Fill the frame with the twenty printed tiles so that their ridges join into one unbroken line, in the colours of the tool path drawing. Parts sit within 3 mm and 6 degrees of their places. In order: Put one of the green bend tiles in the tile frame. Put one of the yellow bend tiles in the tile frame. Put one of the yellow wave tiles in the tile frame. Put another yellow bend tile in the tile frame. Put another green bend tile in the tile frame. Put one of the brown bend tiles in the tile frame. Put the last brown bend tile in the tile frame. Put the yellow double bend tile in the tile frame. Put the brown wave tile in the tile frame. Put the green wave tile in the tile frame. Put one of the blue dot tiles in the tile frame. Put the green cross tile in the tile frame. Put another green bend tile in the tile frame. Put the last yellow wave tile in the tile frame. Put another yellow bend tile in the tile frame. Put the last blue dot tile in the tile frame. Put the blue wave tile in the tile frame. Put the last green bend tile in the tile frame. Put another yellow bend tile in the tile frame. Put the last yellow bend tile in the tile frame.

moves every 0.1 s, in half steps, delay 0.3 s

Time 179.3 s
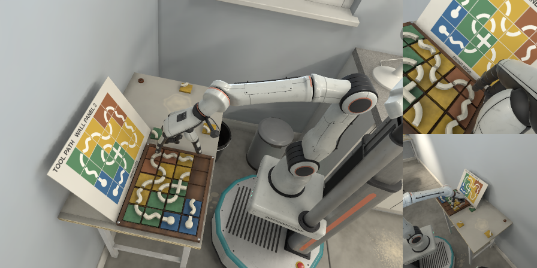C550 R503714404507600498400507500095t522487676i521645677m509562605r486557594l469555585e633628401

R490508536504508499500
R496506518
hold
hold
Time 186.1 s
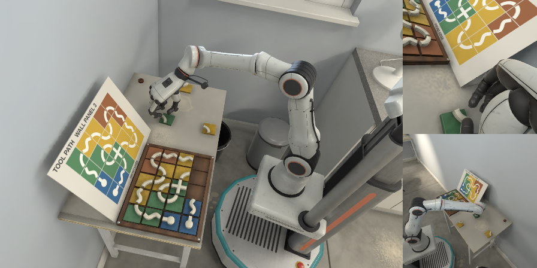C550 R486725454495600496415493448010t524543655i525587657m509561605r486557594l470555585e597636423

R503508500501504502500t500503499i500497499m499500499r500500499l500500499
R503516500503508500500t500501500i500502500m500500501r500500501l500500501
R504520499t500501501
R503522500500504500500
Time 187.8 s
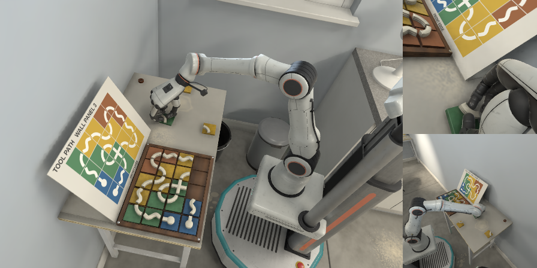C550 R486732455494600497412494452000t525551654i526581656m509561602r486557591l470556582e597636423

R502460499i501494497m500500496r500501496l500501497
R505454494m500500496r500501496l500501497
R512452476
R520460454500498500500t501507497m500501496r499501496l500501497
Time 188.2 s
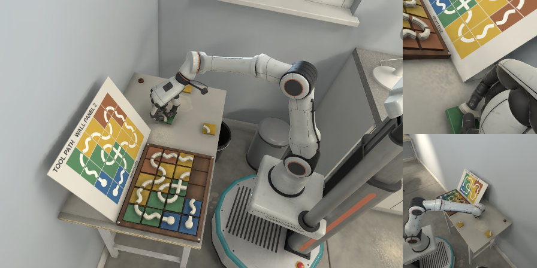C550 R486729455494600497412494452000t525551654i526580656m509561596r486558586l470558578e598636422

R529472427
R538484405499496498500
R544492390m500502498r500502499l500500499
R544496387499496498500
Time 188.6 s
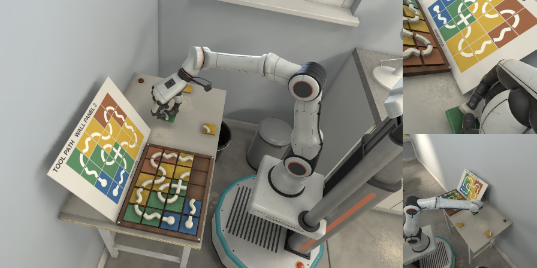C550 R489720447493600498413493452000t524551654i526580656m509561591r486559581l469559574e603633418

R546498383499494498500
R548496382
R548496382497496500500
R546498386497494500500
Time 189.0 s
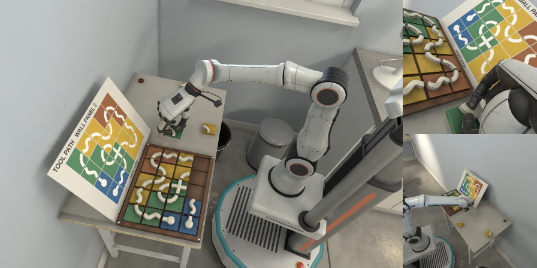C550 R498719423494600497414494450000t524551654i526580656m509564589r486560580l469559573e616629407

R544500387497494500500
R546502386
R546504389497496500500
R542508391497494500500
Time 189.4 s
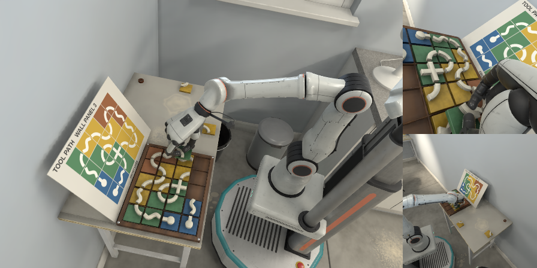C550 R507719397495600497416494447000t524551654i526580656m509564589r486560580l469559573e631628401

R537510408
R529512430
R518508458497498500500
R510504480
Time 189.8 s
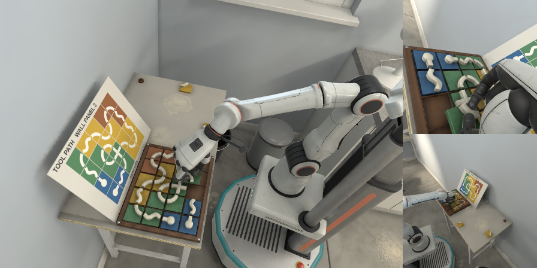C550 R517721373495600497417494444000t524551654i526580656m509564589r486560580l469559573e642629402

R502502493
R500500500
hold
hold
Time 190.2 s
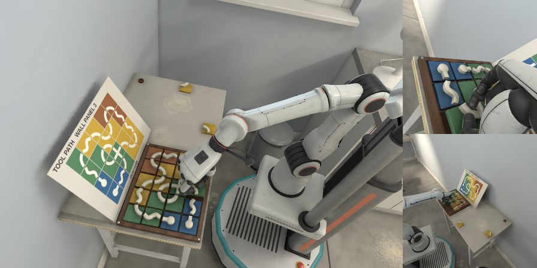C550 R520722364495600497418494443000t524551654i526580656m509564589r486560580l469559573e645629404

R501504502499502498500
R501512502500504497500
R501518502500504497500
R500518500
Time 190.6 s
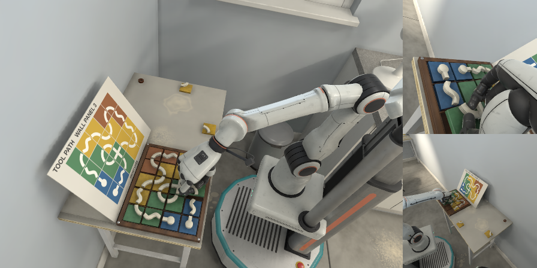C550 R520722364495600496418494444000t524551654i526580656m509564589r486560580l469559573e645629404

R498516501
R501512502
R501510502
R500508500t502505498i501495498
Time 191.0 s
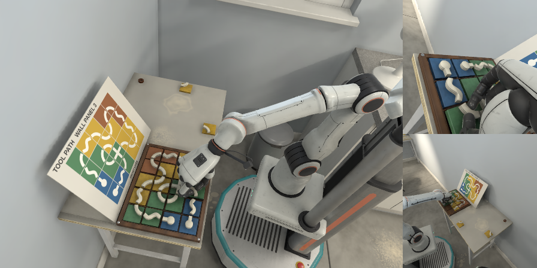C550 R520727364497600496416495445000t524551654i526580656m509564589r486560580l469559573e643629404

R497506500t500502499i500498499
R496504498t500499500i500501500
Rt500498500i500501500
R500500500t500498500i500502500
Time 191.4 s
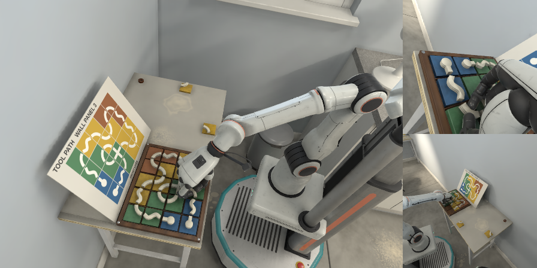C550 R519729364496600496416495445000t524552654i526580656m509564589r486560580l469559573e642629404

R500500500t500498500i500503500
Rt500497500i499504500
Rt500497500
R501496502t500497500
R501488502t500497501i500501500
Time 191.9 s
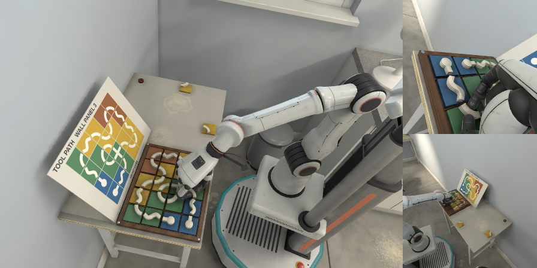C550 R519729364497600496416495445003t524549654i526582656m509564589r486560580l469559573e641629403

R502474506t500500501i500501500m500499503r500499502l500499502
R504464515m500499508l501497504
R507460535m499500510r500498509l501497508
R511464560m499500509r500498506l501499505
